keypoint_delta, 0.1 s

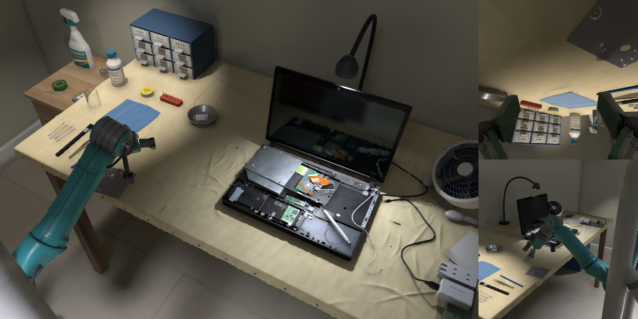R -298 820 845, -2 78 63, -98 12 -18, 96. Camera 878, 0 71 70, 100 0 0

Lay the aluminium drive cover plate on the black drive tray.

R477510474523483503511485534
